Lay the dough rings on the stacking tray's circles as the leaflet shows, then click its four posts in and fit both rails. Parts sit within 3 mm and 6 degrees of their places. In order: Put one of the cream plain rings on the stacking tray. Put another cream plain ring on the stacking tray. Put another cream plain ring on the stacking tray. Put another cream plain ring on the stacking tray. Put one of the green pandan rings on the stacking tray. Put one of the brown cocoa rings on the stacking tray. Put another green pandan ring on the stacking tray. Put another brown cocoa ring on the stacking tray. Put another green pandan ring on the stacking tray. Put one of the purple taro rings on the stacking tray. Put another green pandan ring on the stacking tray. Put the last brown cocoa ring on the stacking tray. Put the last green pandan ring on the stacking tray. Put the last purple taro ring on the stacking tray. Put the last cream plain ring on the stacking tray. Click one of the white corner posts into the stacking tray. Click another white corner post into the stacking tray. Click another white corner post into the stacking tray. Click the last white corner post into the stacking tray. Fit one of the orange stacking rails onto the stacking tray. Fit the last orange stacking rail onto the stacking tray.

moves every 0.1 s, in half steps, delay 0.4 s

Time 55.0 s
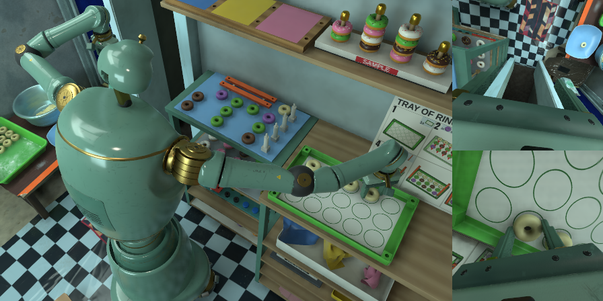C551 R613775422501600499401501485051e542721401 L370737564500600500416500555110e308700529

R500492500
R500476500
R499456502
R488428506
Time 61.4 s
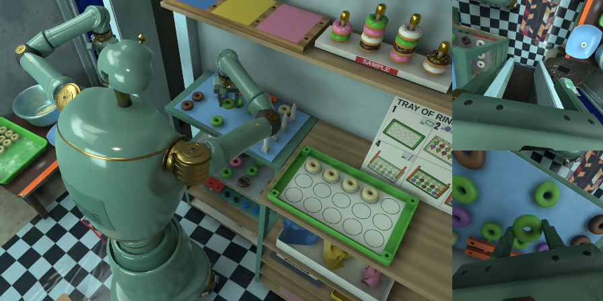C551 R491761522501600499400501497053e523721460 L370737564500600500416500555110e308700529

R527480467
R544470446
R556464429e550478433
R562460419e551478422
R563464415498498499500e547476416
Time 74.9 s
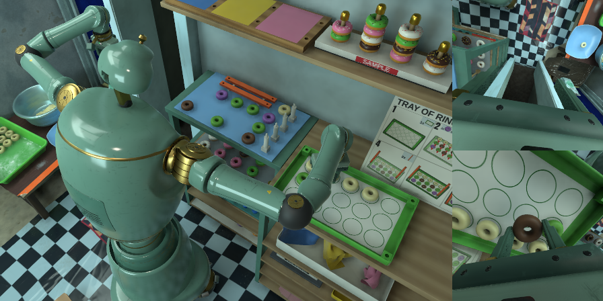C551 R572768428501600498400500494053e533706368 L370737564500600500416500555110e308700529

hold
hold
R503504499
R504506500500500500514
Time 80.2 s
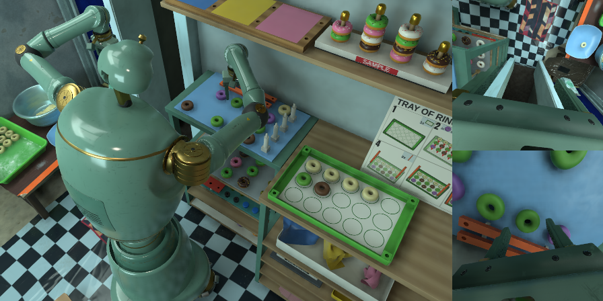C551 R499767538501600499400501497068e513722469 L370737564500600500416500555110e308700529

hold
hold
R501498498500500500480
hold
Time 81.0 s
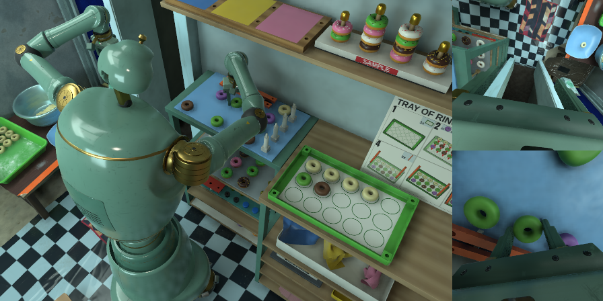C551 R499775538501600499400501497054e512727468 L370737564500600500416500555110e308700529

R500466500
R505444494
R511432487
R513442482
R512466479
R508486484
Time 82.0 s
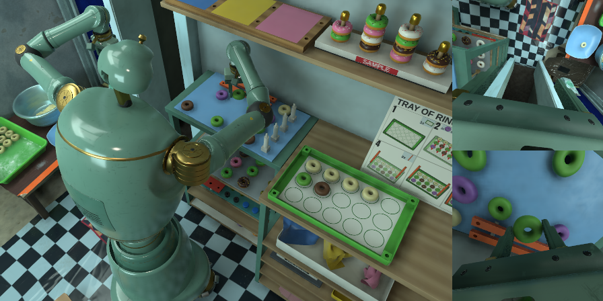C551 R502760534501600499400501497054e518718466 L370737564500600500416500555110e308700529

R510492485
R522482468
R536470449e542494454
R547462430
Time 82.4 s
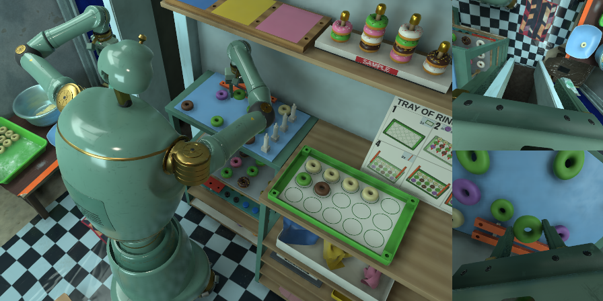C551 R502760534501600498400501497054e518718466 L370737564500600500416500555110e308700529

R553462417499498502500
R557466414
R561474414
R561480416
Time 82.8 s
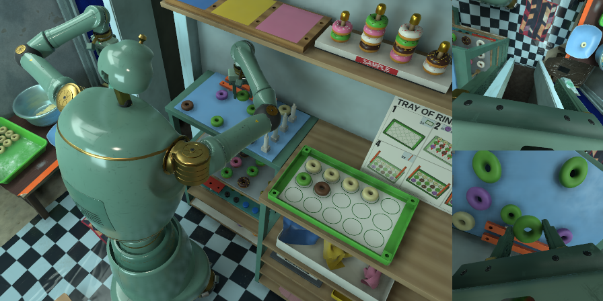C551 R507756527501600499400501497054e524717460 L370737564501600500416501555110e308700529

R561484416e533494418
R561486414e528498414
R562490412498498499500e524496414
R564492413e518498413
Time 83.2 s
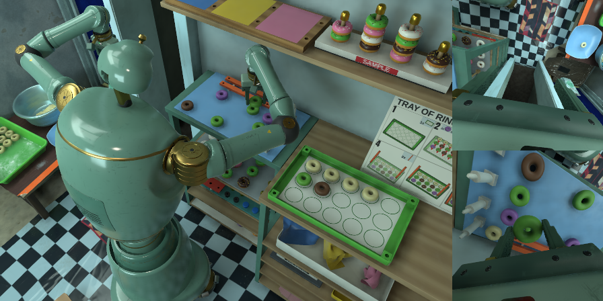C551 R521749507501600500400501496054e538712438 L370737564501600500416501555110e308700529

R563494415
R563496415
R561500414
R561502416
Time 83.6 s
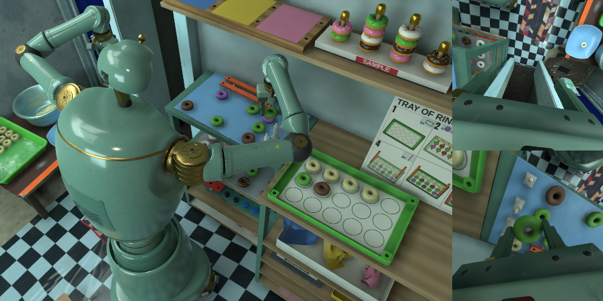C551 R534746489501600499400501496054e543712419 L370737564501600500416501555110e308700529

R563500415
R563498415
R564498413500498500500
R562500412
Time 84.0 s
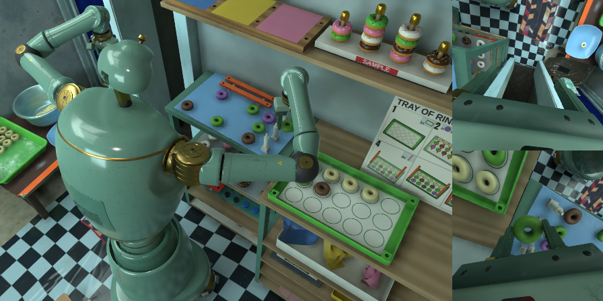C551 R547746471501600499400501495054e543712400 L370737564501600500416501555110e308700529

R562500412
R561502414
R561504416
R558508417
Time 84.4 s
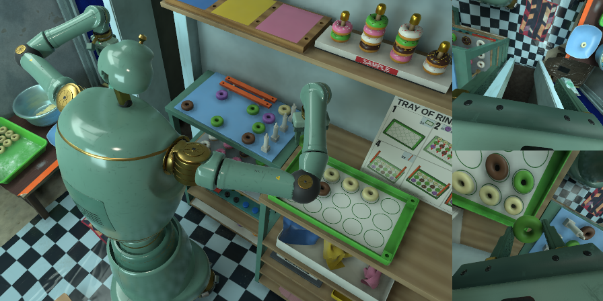C551 R561746452501600499400500494054e540710385 L370737564501600500416501555110e308700529

R557518414
R555530418
R543554434499498497500
R528576456
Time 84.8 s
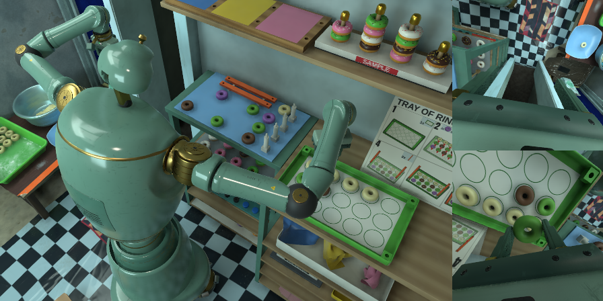C551 R575747434500600499400500494054e536707374 L370737564501600500416501555110e308700529

R512588479
R503590493
R499570502500500500500
R497540505
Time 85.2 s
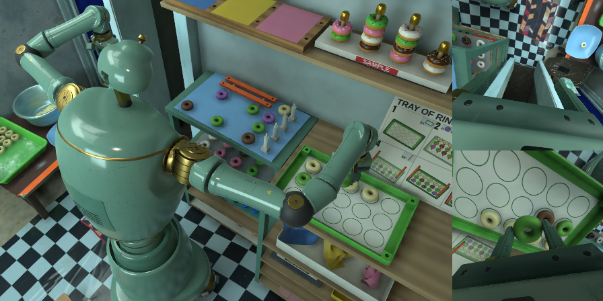C551 R585757418501600499400501494054e533705368 L370737564501600500416500555110e308700529

R496518503
hold
hold
hold
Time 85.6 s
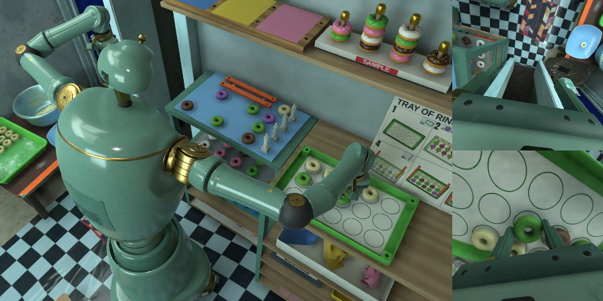C551 R587773417501600499400501493054e533706369 L370737564500600500416500555110e308700529

hold
hold
R499498502
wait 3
R500504500
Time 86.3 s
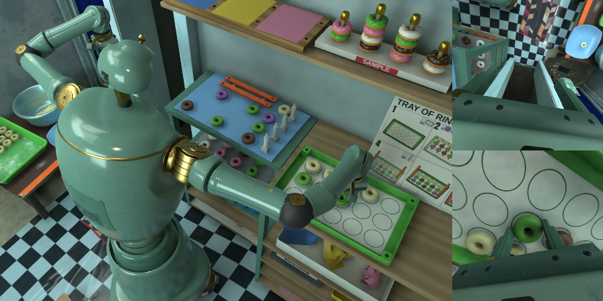C551 R586774417501600499400501494054e533706369 L370737564500600500416500555110e308700529

R504508502500500500514
R504504502500500500511
hold
hold
R498496499
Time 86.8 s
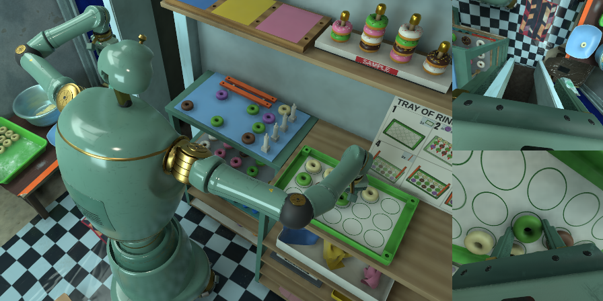C551 R587775417501600499400501493055e533707369 L370737564500600500416500555110e308700529

R500482500
R499460502
R492432507
R481414515500500500504
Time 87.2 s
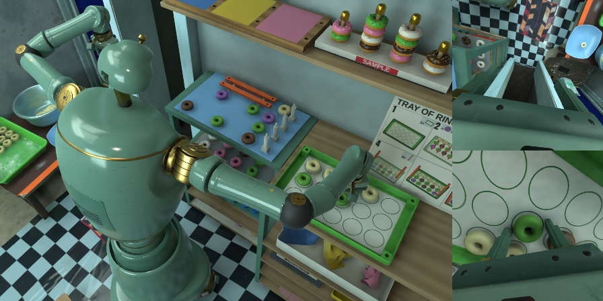C551 R587775417501600499400501493065e534707370 L370737564500600500416500555110e308700529

R463418531
R445432549500502500500
R432450558
R426466562
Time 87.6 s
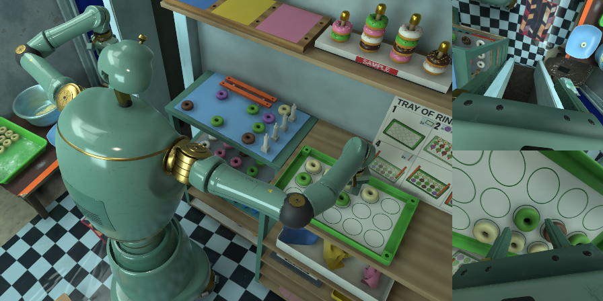C551 R585762419501600499400501493069e533705369 L370737564500600500416500555110e308700529

R424480565
R422490569
R420498574501502503500
R419500576
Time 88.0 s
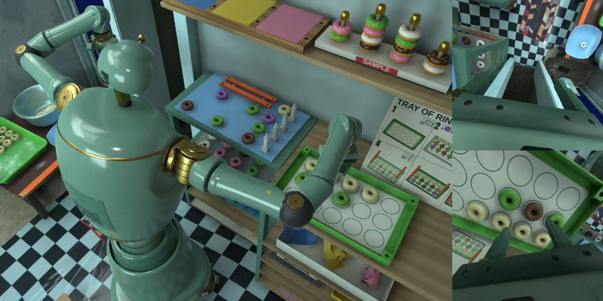C551 R574751429502600499400502494069e533705369 L370737564500600500416500555110e308700529

R420498574e522518555
R421496571499500502500
R420496568
R419498567
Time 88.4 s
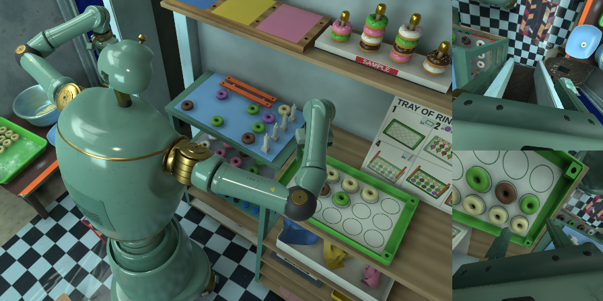C551 R555749446502600499400502495069e538710379 L370737564500600500416500555110e308700529

R420500568
R422500569502502501500
R423500572
R424500570
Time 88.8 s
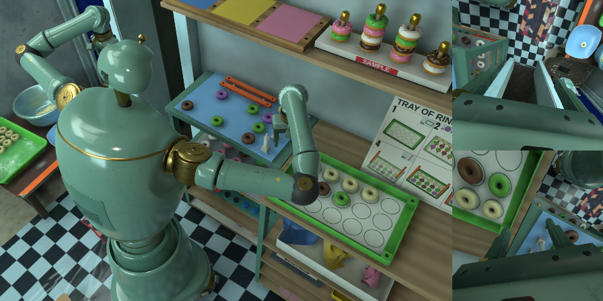C551 R538749462501600498400501496069e542712394 L370737564500600500416500555110e308700529

R423504567
R428512561e488510585
R449536542e487532558
R473558523502502501500e490548526
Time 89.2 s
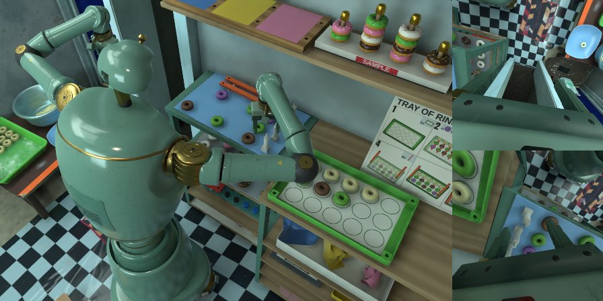C551 R521749477502600499400502497069e543713413 L370737564500600500416500555110e308700529

R491560509
R497546501
R499526497
hold
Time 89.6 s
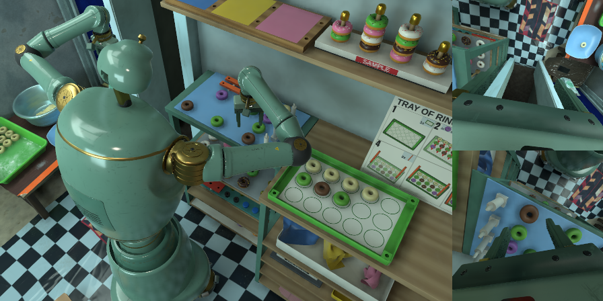C551 R510756487502600499400501497069e541718426 L370737564500600500416500555110e308700529

hold
hold
hold
R501514498
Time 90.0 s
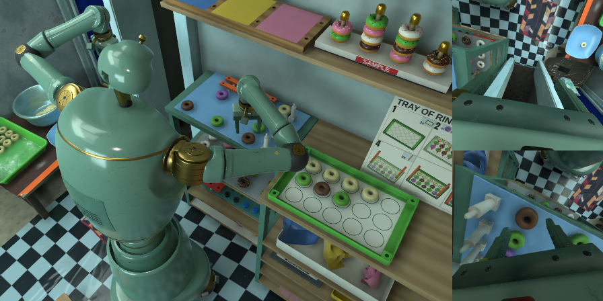C551 R509763487501600499400501497069e540723425 L370737564500600500416500555110e308700529

R501530498
R502542501499498502500
R502548501
R500540500500500500500
R498524499
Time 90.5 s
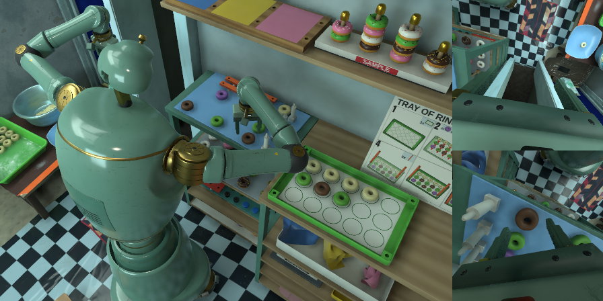C551 R509766487501600499400501498069e540725425 L370737564500600500416500555110e308700529

hold
hold
hold
R501500498500500500479
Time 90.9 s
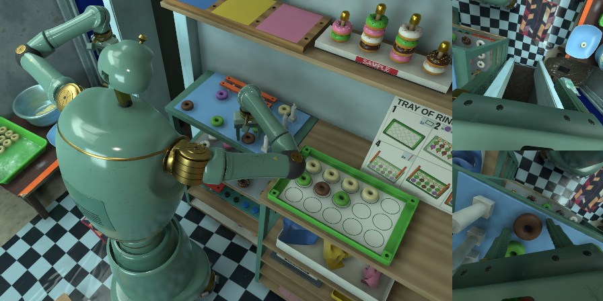C551 R510775487500600499400500497069e539731424 L370737564500600500416500555110e308700529

hold
hold
R498498499
R498492499e498502504
R498480499
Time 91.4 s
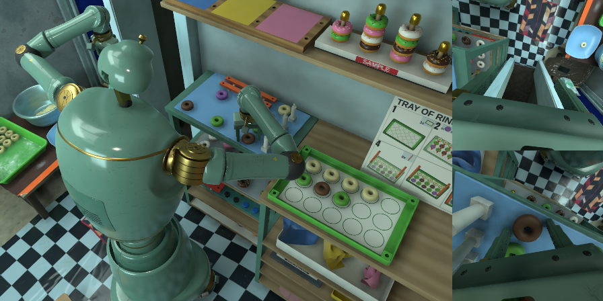C551 R510775487501600499400501497052e539731423 L370737564500600500416500555110e308700529

R498460499
R500438500
R500436500
R501450498
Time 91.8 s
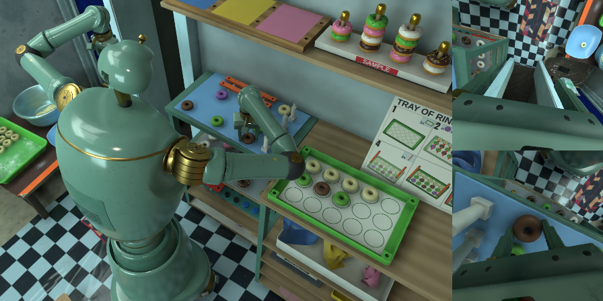C551 R510774487500600499400500497052e539731424 L370737564500600500416500555110e308700529

R499472497
R498488499
hold
hold
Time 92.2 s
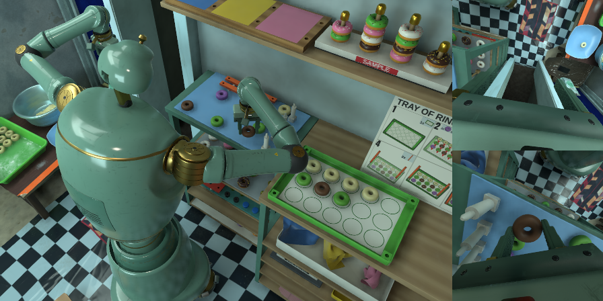C551 R509762487501600499400501497052e541722425 L370737564500600500416500555110e308700529

hold
R501480498
R504458497
R509442491
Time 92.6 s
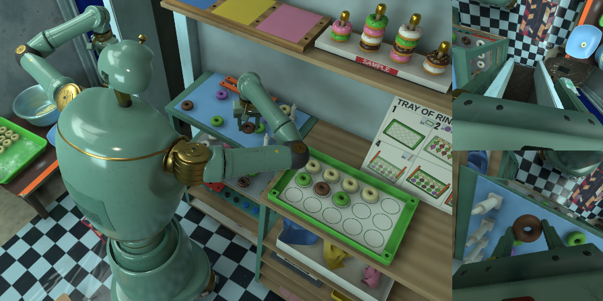C551 R509760487501600499400501497052e541720426 L370737564500600500416500555110e308700529

R520440481e506462483
R542460463e509480453
R565482445e511494427
R574494434498498499500e508500415
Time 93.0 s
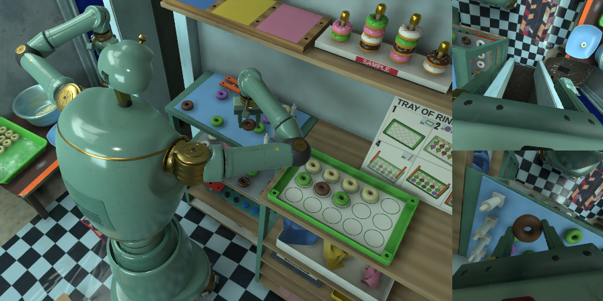C551 R510752486501600499400501497052e542714425 L370737564500600500416500555110e308700529

R576494430
R578496431
R580500432
R580500430
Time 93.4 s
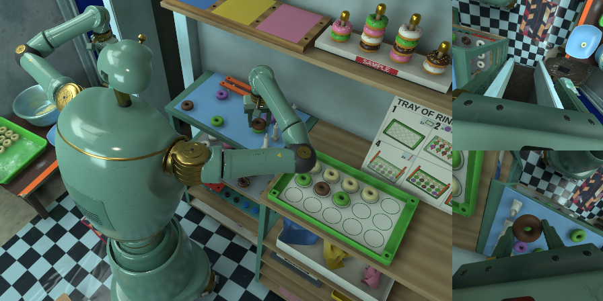C551 R521747478500600499400500497052e543712416 L370737564500600500416500555110e308700529

R580498430
R580496427500498500500
R580496427
R581498428
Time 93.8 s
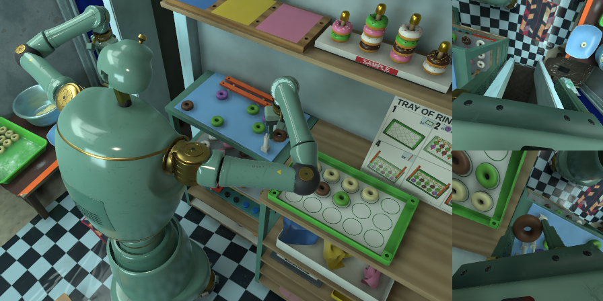C551 R538746463500600499400500496052e543711397 L370737564500600500416501555110e308700529

R583500429499500497500
R580500430
R576498430
R576500430
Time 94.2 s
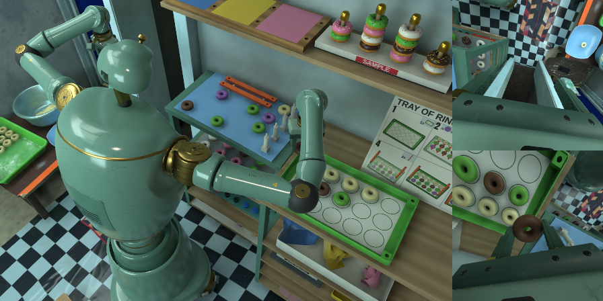C551 R556746447500600499400500495052e539709382 L370737564501600500416501555110e308700529

R577502433
R579506434501498498500
R581510433
R581522433
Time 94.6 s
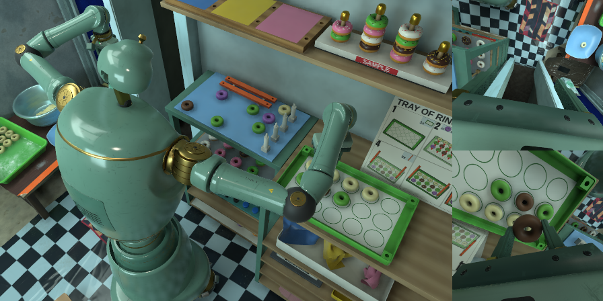C551 R573746432500600499400500495052e536706373 L370737564501600500416501555110e308700529

R575538436
R558560453
R537576469
R518588486
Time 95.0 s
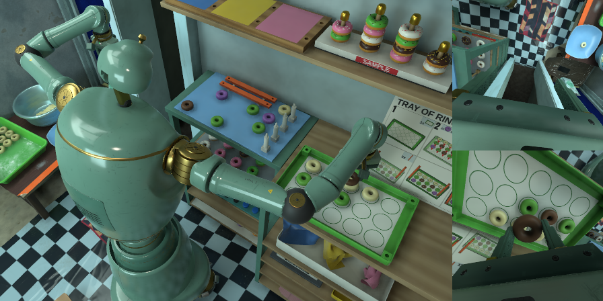C551 R590748417500600500400500494052e535706372 L370737564501600500416501555110e308700529

R506590496
R499568502
R496540503
R497518501
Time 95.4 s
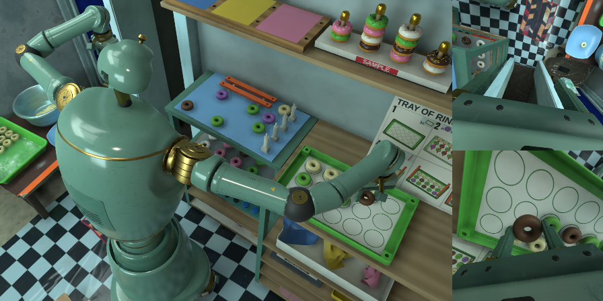C551 R601764407500600499400500494052e536709375 L370737564500600500416500555110e308700529

hold
hold
hold
R500504500
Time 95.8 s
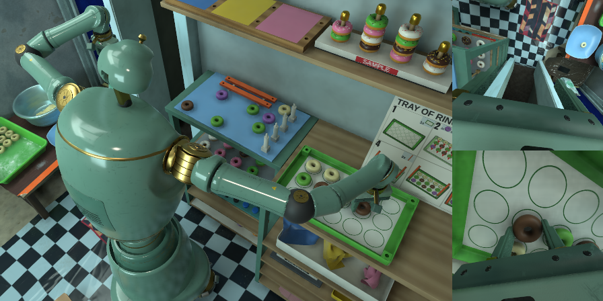C551 R601774407501600499400501494052e536711375 L370737564500600500416500555110e308700529

R500508500500500500514
R500506500500500500512
hold
hold
R498496499
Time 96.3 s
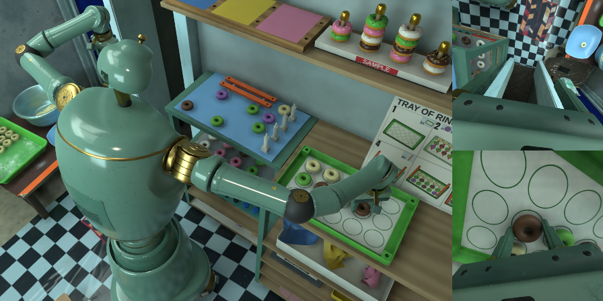C551 R602775407501600499400501494060e536711375 L370737564500600500416500555110e308700529

R498478499
R496456498
R488428506500502500500
R480412519500504500504
R464414538502510501500
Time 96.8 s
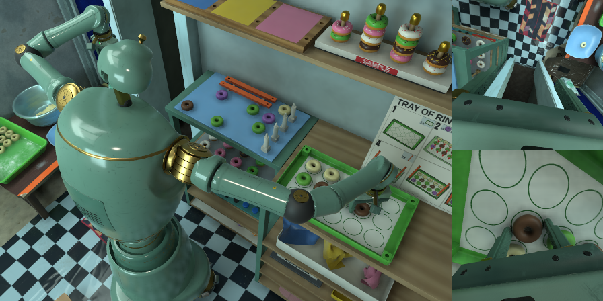C551 R601775407501600499400501494064e536711375 L370737564500600500416500555110e308700529

R449428560504514502500
R437448572504518502500
R431468578504520502500
R430482581504520502500
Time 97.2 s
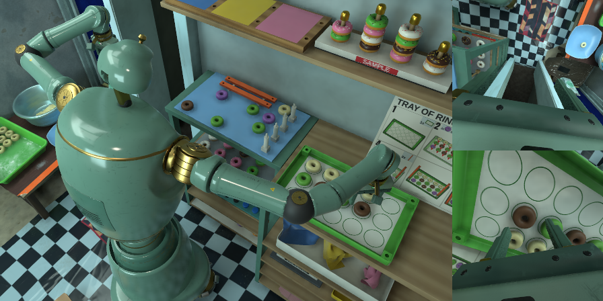C551 R599761409501600499400501495068e535708373 L370737564500600500416500555110e308700529

R430490586504522502500
R427496587504522500500
R425502586506520501500
R424504583506520501500
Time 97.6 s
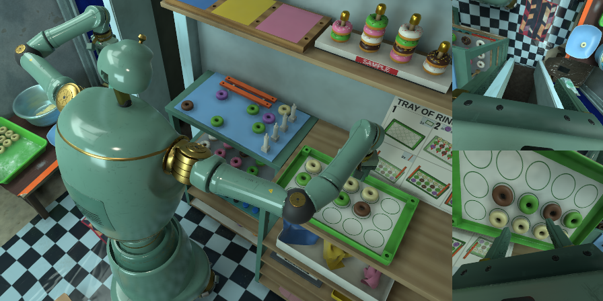C551 R585749426502600502401501510068e535707373 L370737564500600500416500555110e308700529

R425504586504522500500
R426502589504522500500e520514556
R427500587504520500500
R426498584504520500500
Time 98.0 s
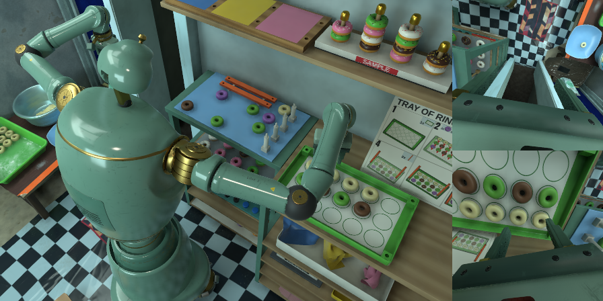C551 R569749444503600504403502526068e538710379 L370737564500600500416500555110e308700529

R430498581504520500500
R429498583504522500500
R429498583504522500500
R428498585505520498500
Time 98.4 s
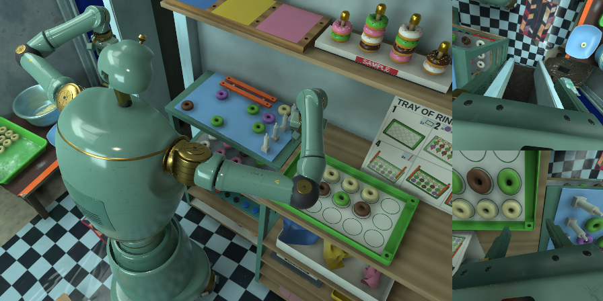C551 R553749463505600506409502541068e542713392 L370737564500600500416500555110e308700529

R428498585505520498500
R429500583505520498500
R433508579505520498500
R452532557503514499500e485522564
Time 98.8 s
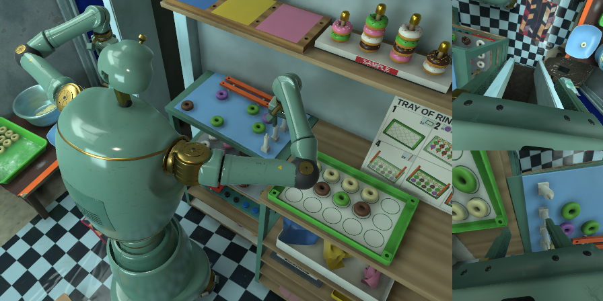C551 R539749479507599508416501554068e544714406 L370737564500600500416500555110e308700529

R474556532502508501500
R489562513
R496548503
R499526497
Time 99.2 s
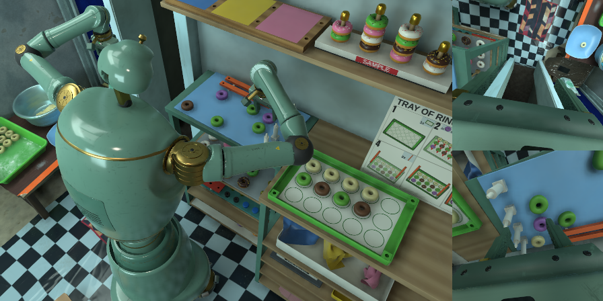C551 R523751499510599510426501567068e541714429 L370737564500600500416500555110e308700529

hold
R501500498
hold
hold
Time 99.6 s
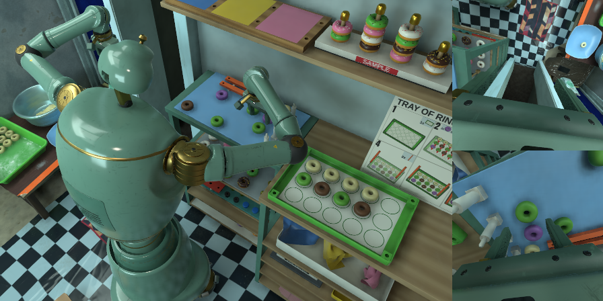C551 R520762501510599510427501569068e540721430 L370737564500600500416500555110e308700529

hold
R496514498
R495530497501500498500
R496544498
R496548498
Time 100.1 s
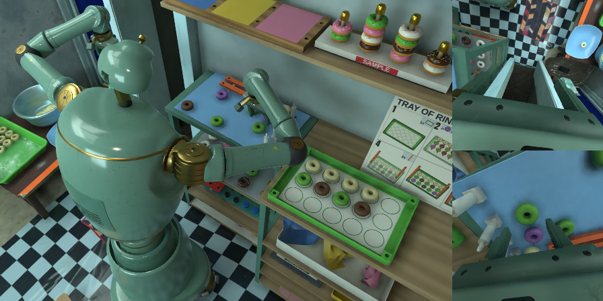C551 R520763501510599510427500569068e540721430 L370737564500600500416500555110e308700529

R496540498
R499524497
R501510498
hold
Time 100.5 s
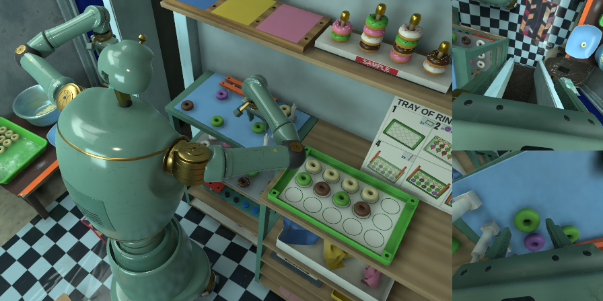C551 R520771501511599510427501569068e539726429 L370737564500600500416500555110e308700529

hold
R498498499500500500480
hold
hold
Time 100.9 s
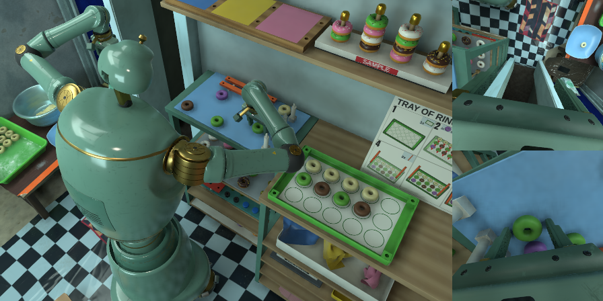C551 R520775501511599510427501569068e538728428 L370737564500600500416500555110e308700529

hold
R501496498
R501486498
R500472500
R498450499e503476508
R498436499
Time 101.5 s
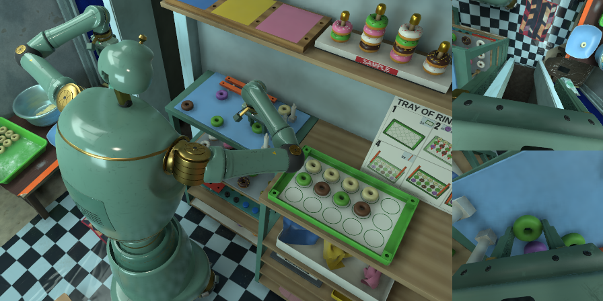C551 R519775501511599510427501569053e539728428 L370737564500600500416500555110e308700529

R500446500
R502462501
R500482500
hold
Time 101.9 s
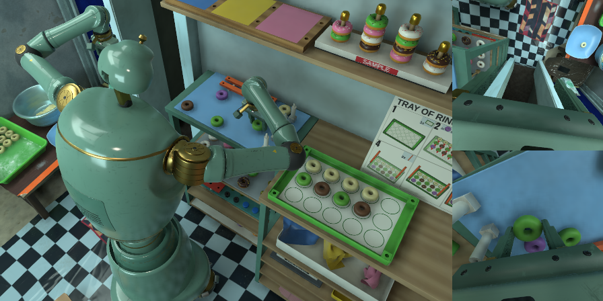C551 R519767501511599511427500569053e539723429 L370737564500600500416500555110e308700529

R500498500
hold
R500494500
R499478497
